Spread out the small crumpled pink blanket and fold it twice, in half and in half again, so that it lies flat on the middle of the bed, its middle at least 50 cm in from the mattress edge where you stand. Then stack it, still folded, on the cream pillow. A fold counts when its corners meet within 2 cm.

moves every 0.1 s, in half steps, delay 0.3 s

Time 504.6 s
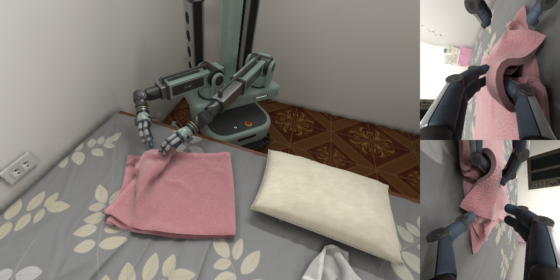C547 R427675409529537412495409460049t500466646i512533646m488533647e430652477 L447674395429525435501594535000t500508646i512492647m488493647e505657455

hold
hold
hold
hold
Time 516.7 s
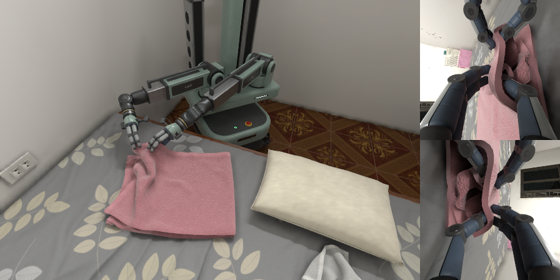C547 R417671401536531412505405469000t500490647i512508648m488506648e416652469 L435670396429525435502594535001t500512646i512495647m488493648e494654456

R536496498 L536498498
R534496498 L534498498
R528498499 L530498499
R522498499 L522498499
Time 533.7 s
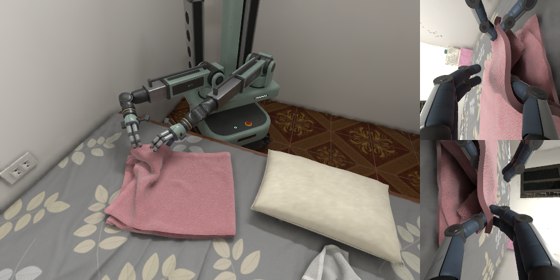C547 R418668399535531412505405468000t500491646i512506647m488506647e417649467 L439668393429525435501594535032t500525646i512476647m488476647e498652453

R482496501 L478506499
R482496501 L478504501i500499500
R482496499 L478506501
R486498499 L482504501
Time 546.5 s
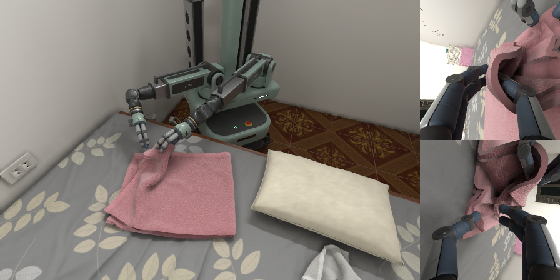C547 R422676407532550420519413453030t500476645i512523646m488523647e423648472 L447662389429525435502594535000t500510646i512491648m488494648e504648450

R479488471533504512500 L532496498
R485494471535504514500 L532496496
R491500472537504514500 L532496496
R495504472539504514500 L532496496
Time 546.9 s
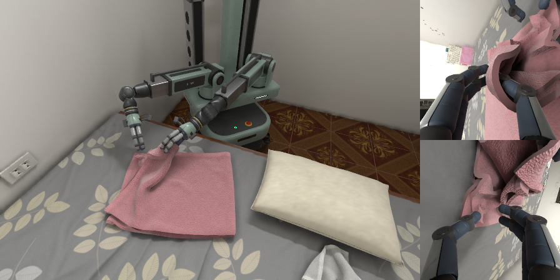C547 R418675403527566430523425438030t500476645i512523646m488523647e421640463 L452662389429526435502594535000t500510646i512491648m488494648e508647450

R495506472539504514500 L530496499
R495506472539502514500 L522498499
R495506472539502514500
R495506472539504514500 L504498500
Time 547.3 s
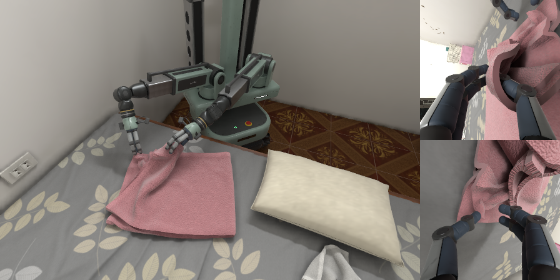C547 R416676398518584448528445421030t500476645i512523646m488523647e422630447 L458662388429525435502594535000t500510646i512491648m488494648e514647450

R495506474537504512500
R497504482524502509500
hold
R500498498504500502500
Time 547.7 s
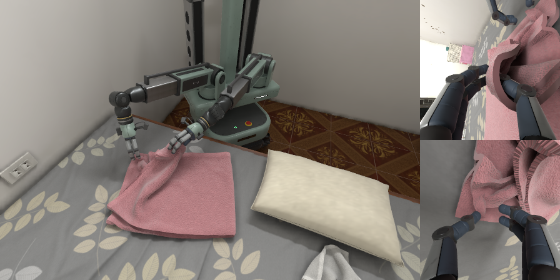C547 R414678394510594468530467410030t500476645i512523646m488523647e423626432 L459662388429525435502594535000t500510646i512491648m488494648e515647450

hold
hold
R498508504506508502500t500499500i500501500m500501500
R496520508512516503500t500498500i500502500m500502500
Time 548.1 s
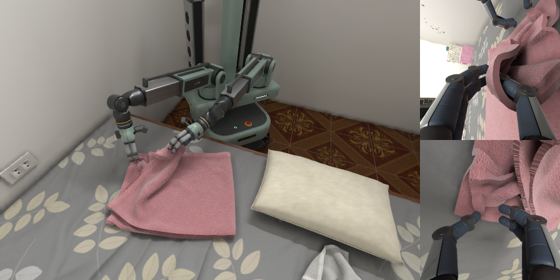C547 R414679393509596474530472409030t500476645i512523646m488523647e424625428 L459662388429525435502594535000t500510646i512491648m488494648e515647450

R495528512518522505500
R493530512520522505500
R492526510516520503500i500501500
R496522506510514504500
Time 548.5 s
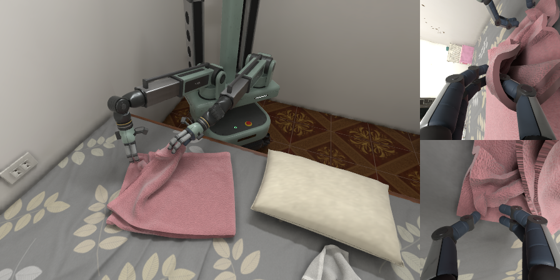C547 R413682394505598479524478405033t500474645i512524646m488524647e424627427 L459662388429525435502594535000t500510646i512491648m488494648e515647450

R498514502506508502500
R500508500
R502502500500502500500
hold
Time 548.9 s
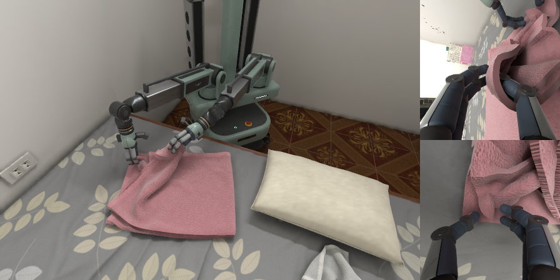C547 R412686395502599486515486402034t500474645i512525646m488525647e425630424 L459662388429525435502594535000t500510646i512491648m488494648e515647450

hold
Rt500505500i500495500m500495500
R500498500
Rm500495500
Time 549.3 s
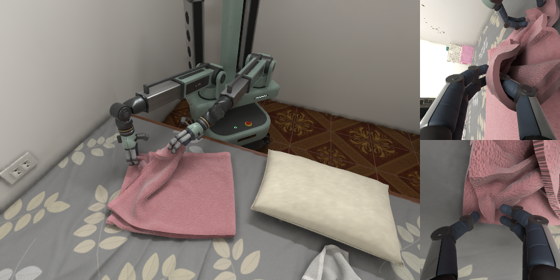C547 R412687395502599486514486402034t500474645i512525646m488525647e425631424 L459662388429525435502594535000t500510646i512491648m488494648e515647450

Rt500505500i500495500m500495500
Rt500505500i500495500m500495500
Rm500495500
Rt500505500i500495500m500495500
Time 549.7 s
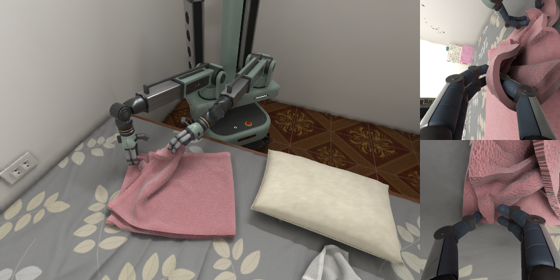C547 R412687395502599486514486402025t500478645i512520646m488520647e425631424 L459662388429525435502594535000t500510646i512491648m488494648e515647450

Rt500505500i500495500m500495500
Ri500495500m500495500
Rt500505500i500495500m500495500
Rt500505500i500495500m500495500
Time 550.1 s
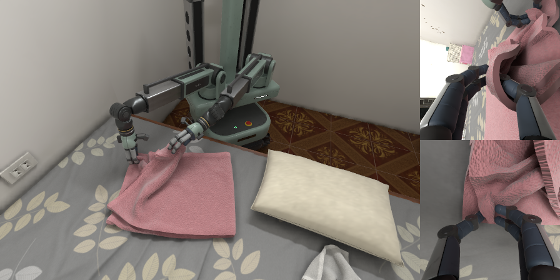C547 R412687395502599486514486402012t500485645i512514647m488514647e425631424 L459662388429525435502594535000t500510646i512491648m488494648e515647450

Ri500495500m500494500
Rt500505500i500495500m500494500
Rt500505500i500494500m500494500
Rt500505500i500494500m500494500
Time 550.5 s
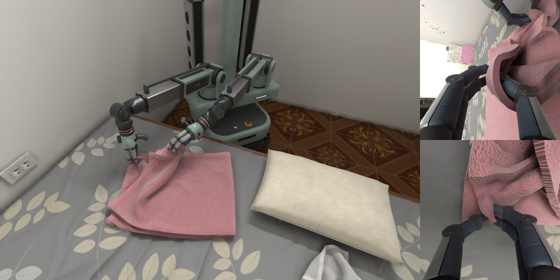C547 R412687395502599486514486402002t500490645i512510647m488508647e425631424 L459662388429525435502594535000t500510646i512491648m488494648e515647450

Rt500506500i500492499
Rt500507499i500497498
Rt500507497i500492497m500496498
Rt500511494i500488495m500492496
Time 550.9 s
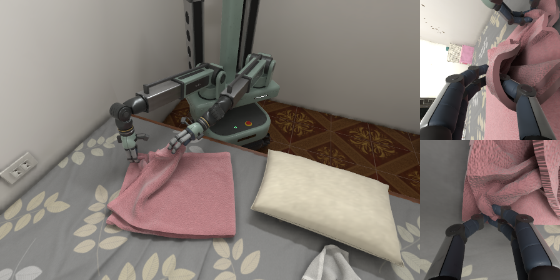C547 R412687395502599486514486402000t500492647i512508649m488502648e425631424 L459662388429525435502594535000t500510646i512491648m488494648e515647450

Rt500513493i500485494m500490495
hold
hold
hold
hold
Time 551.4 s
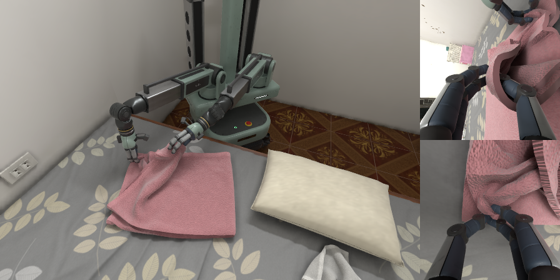C547 R412687395502599486514486402000t500494646i512508648m488500646e425631424 L459662388429525435502594535000t500510646i512491648m488494648e515647450

hold
R500498500
hold
R500498498
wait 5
R500498502
hold
R500490504496500500500
R500482506492500498500
R500474510486500499500
R499468516482500499500
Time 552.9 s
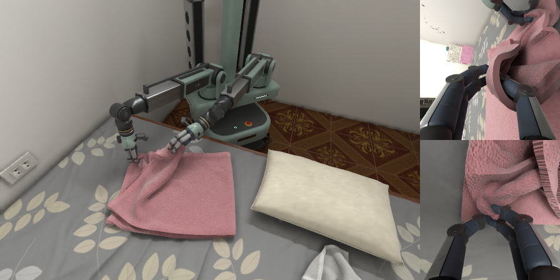C547 R412687395502599486514486402000t500494646i512508648m488500646e425631424 L459662388429525435502594535000t500510646i512491648m488494648e515647450

R499466520478500497500
R499464522478500497500
R497466522478500497500
R499468522478500497500
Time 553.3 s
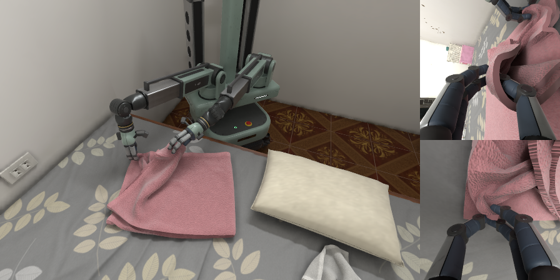C547 R412683397503597478514478404000t500494646i512508648m488500646e425628431 L459662388429525435502594535000t500510646i512491648m488494648e515647450

R499476516
hold
hold
R500496500498500500500
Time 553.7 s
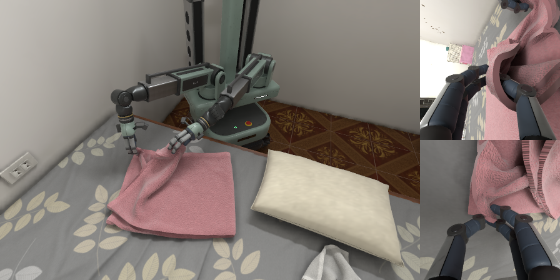C547 R411678400505594467513466407000t500494646i512508648m488500646e424626439 L459662388429525435502594535000t500510646i512491648m488494648e515647450

hold
hold
hold
hold
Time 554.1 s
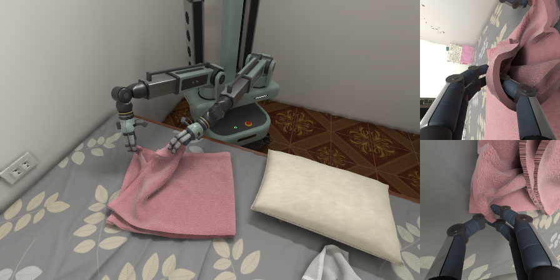C547 R411677401505593463513463408000t500494646i512508648m488500646e424626441 L459662388429525435502594535000t500510646i512491648m488494648e515647450

R498496508500512500500
R495494514500526500500
R491492518500536500500
R489492519500538500500
R489492519500540500500
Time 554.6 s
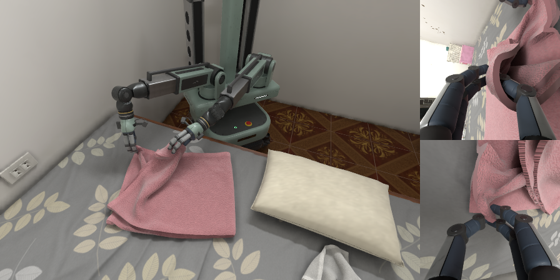C547 R411677401504593463510462408000t500494646i512508648m488500646e424626442 L459662388429525435502594535000t500510646i512491648m488494648e515647450

R489492519500540500500
R489490519500540502500
R489490519500540502500
R491490520500540500500
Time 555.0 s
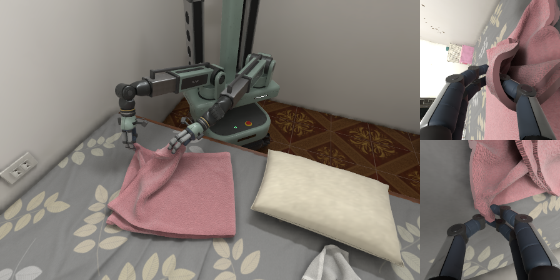C547 R409676404495593463488462408000t500494646i512508648m488500646e427625445 L459662388429525435502594535000t500510646i512491648m488494648e515647450

R491492518500536500500
R493494512500526500500
R496496506
hold
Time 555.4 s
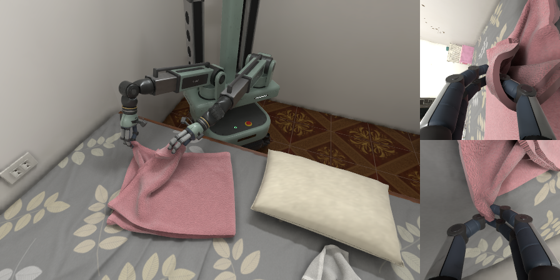C547 R406675408486593465464462414000t500494646i512507648m488500646e431624448 L459662388429525435502594535000t500510646i512491648m488494648e515647450

hold
hold
R504498500492492504500
R508498498482484509500
R510500498475478511500
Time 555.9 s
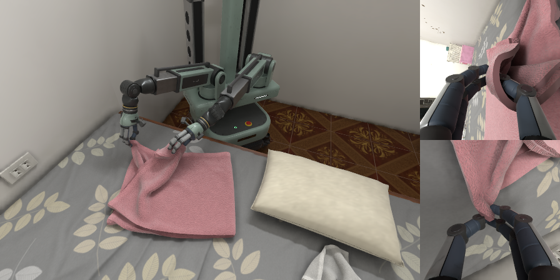C547 R405674409484593466459462417000t500494646i512507648m488500646e431624448 L459662388429525435502594535000t500510646i512491648m488494648e515647450

R510500498471476511500
R508500498470474509500
R508500498470474507500 L500498500
R508502498470474505500 L490498502
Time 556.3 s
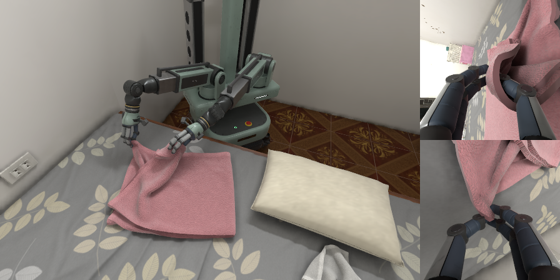C547 R407675408483588455469452418000t500494646i512507648m488500646e433627452 L459662388429525435502594535000t500510646i512491648m488494648e515647450

R508502498468476506500 L480498507
R506500496468476506500 L472498509
R506502496468476504500 L472498509
R506502496468474502500 L470498509
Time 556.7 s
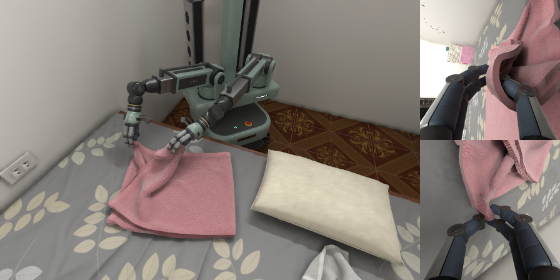C547 R408675407488578438484437424000t500494646i512508648m488500646e433632461 L458662388429525435502594535000t500510646i512491648m488494648e514647450

R506502498468474500500 L470498509
R506502498468474500500 L470498509
R504502496468476500500 L470496509
R504502496470476497500 L470496509
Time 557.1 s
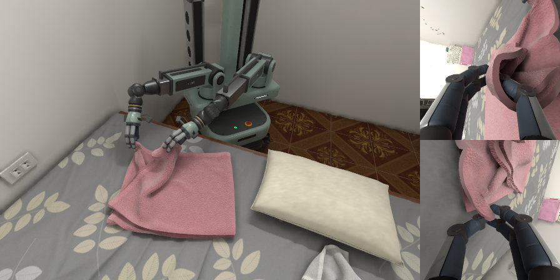C547 R409676406498563422496422437000t500494646i512508648m488500646e429641469 L452662390429526435502594535000t500510646i512491648m488494648e509647451

R504502496470476495500 L468496510
R504504496470474493500 L470498509
R504504496470476493500 L472498509
R502502496480482495500 L480498507
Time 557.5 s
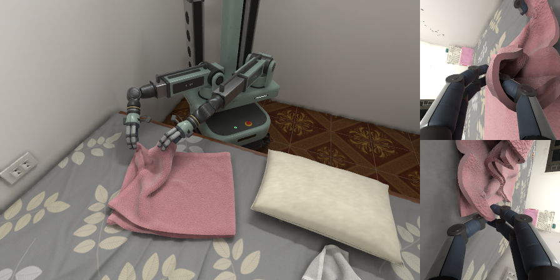C547 R410676405509549414503413451000t500494646i512508649m488500646e425646472 L447662391429526435502594535000t500510646i512491648m488494648e505647452

hold
R502498500496496500500
hold
hold
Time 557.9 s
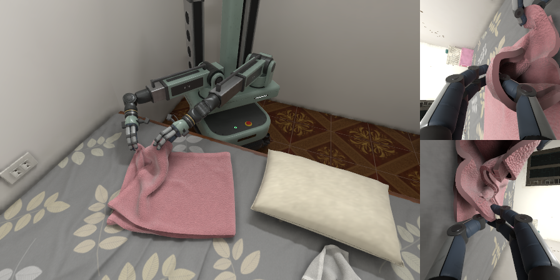C547 R411677404523535409505406465000t500494646i512508649m488500646e418655473 L443662393429526435502594535000t500510646i512491648m488494648e501647453

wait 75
R508492498498498504500
R516488497498494506500
R524484495498492510500
R524486495498492510500
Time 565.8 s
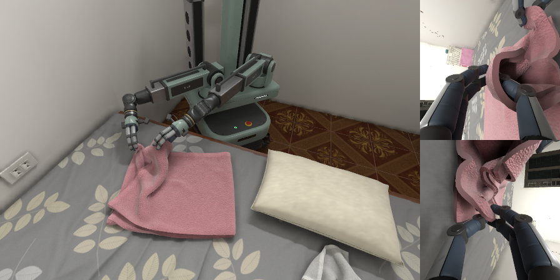C547 R411677404523534409505406466000t500494646i512508649m488500646e418655473 L443662393429525435502594535000t500510646i512491648m488494648e501647453

R518488495498494508500t500508496i500490495m500497497
R510488498498496506500t500501498i500496497m500503499
R506490498498496504500t500492499i500505498m500513500
R504490498498498504500t500495500i500501498m500508501
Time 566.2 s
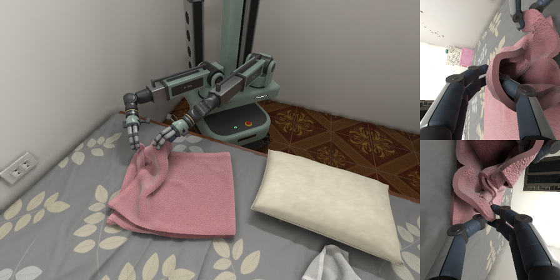C547 R414675403525535410512406467000t500494646i512508649m488500646e420653473 L443662393429525435502594535000t500510646i512491648m488494648e501647453

R504490496498498504500t500487500i500509498m500513501
R504490496t500493501i500506500m500507501
R506496496500498502500t500491500i500509500m500509500
R506502496502498502500m500506500
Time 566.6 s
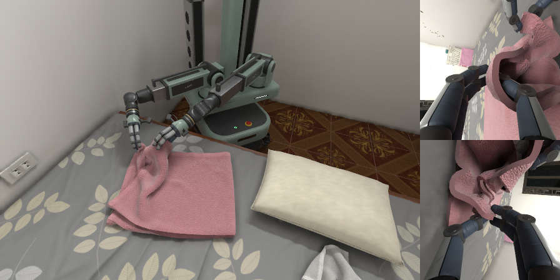C547 R415673403526535410515406468002t500490645i512510647m488508646e420652472 L443662393429525435502594535000t500510646i512491648m488494648e501647453

R506506496502498502500t500495500i500506500m500507500
R506508496502496502500t500495500i500505500m500506500
R506508494t500495500i500505500m500505500
R506508494502496502500t500495500i500506500m500505500
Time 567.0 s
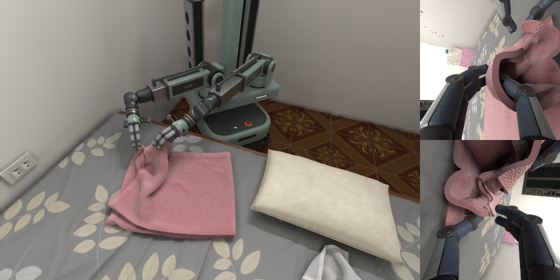C547 R416673402526535410516407468020t500480645i512518646m488517647e420652472 L443662393429525435502594535000t500510646i512491648m488494648e501647453

R506508494504498502500t500496500m500505500
R504506496504498500500t500497500
R502504498502498500500
R500502498
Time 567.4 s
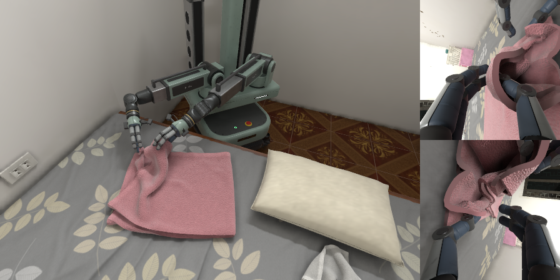C547 R417675401528536411518407468032t500475645i512524646m488523647e420653470 L443662393429526435502594535000t500510646i512491648m488494648e501647453

hold
hold
hold
R506502502499490526500t500501500m500499500 L508496500
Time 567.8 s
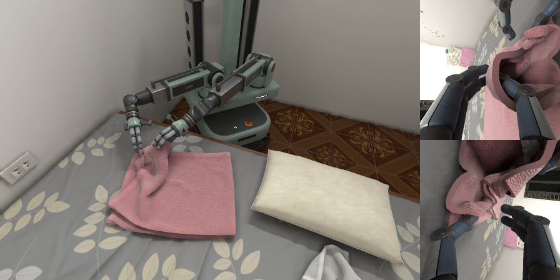C547 R417676401529537412518408467038t500472645i512526646m488527647e420653469 L443662393429525435502594535000t500510646i512491648m488494648e501647453

R512506503501478552500t500504499i500497499m500497499 L514496497
R516510503499468570500t500503500i500497500m500497500 L520494497
R514510503500464576500t500503500i500498500 L520494497
R512512503500460576500i500498500m500497500 L520494499
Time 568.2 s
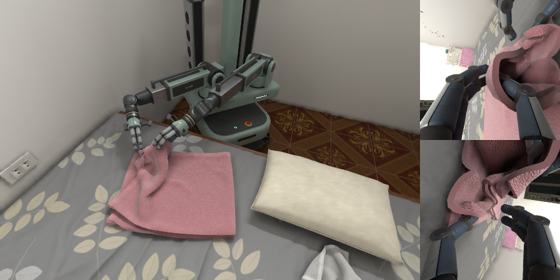C547 R417677401528539413526409468037t500472645i512526646m488527647e420653469 L443662393429526435502594535000t500510646i512491648m488494648e501647453

R510514506502458574500t500503500 L518494499
R506514508501456572500i500497500m500497500 L514494499
R504514506501456568500t500503499i500499500
R502510504500468548500t500504500i500497500m500496500
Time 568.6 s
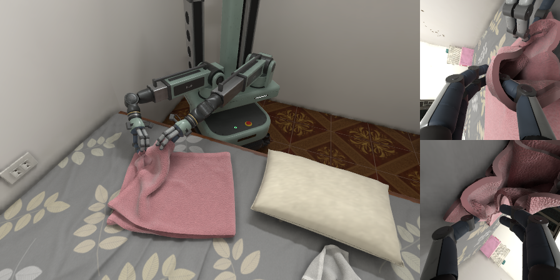C547 R420680402526553419573434481030t500476645i512524646m488523647e423649466 L447661392429525435502594535000t500510646i512491648m488494648e504647453

R498506502i500496500m500495500
R496502502t500503501m500495500
R496500500t500504501i500496501m500495500
R496500500t500504500i500496500m500495500
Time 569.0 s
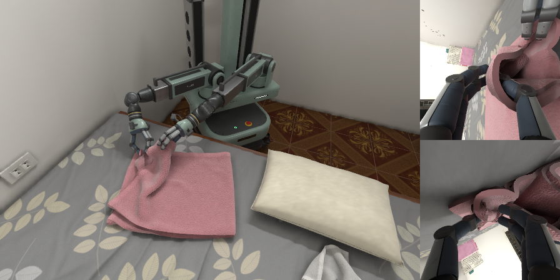C547 R420682403524561425592460497023t500480645i512521646m488520647e424647465 L448661392429525435502594535000t500510646i512491648m488494648e505646453

R494500500t500505500i500496500m500495500
R494500500t500505500i500495500m500495500
R496500500t500505500i500495500m500495500
R496500500t500505500i500496500m500495500
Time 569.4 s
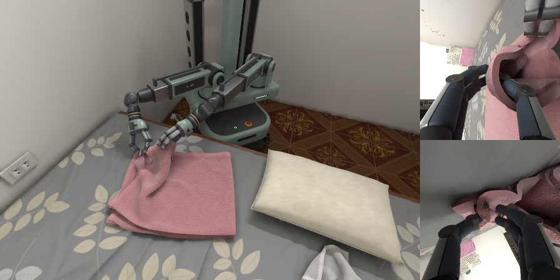C547 R419683403524561425592461498013t500485645i512516646m488514647e423647465 L448661392429525435502594535000t500510646i512491648m488494648e505646453

R496500500t500505500i500495500m500495500
Rt500505500i500495500m500495500
R498498500500502498500t500505500i500495500m500495500 L500498500
R498494500499516480500t500506500i500494500m500494500 L492500502
